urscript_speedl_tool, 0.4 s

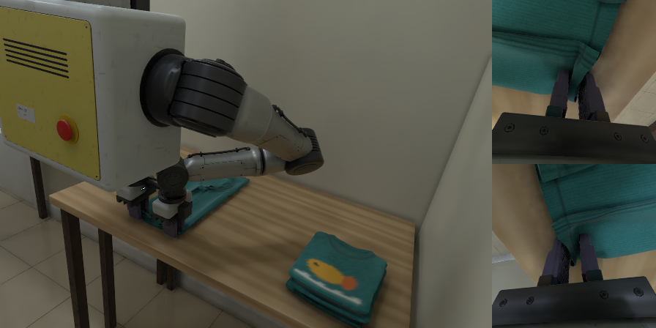R -128 518 716, 5 99 10, 46 -11 88, 18. L -240 518 779, 5 99 9, -46 11 -88, 17. Base. Camera 533, 5 40 92, 99 -12 0

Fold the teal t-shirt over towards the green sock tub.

speedl(in_tool([-0.001, 0.012, 0.000, -0.01, 0.00, 0.00]), a=5) # right
rq_move(230) # right
speedl(in_tool([-0.001, -0.011, 0.001, 0.01, 0.02, 0.00]), a=5) # left
rq_move(229) # left
set_base([0.000, 0.000, 0.000])
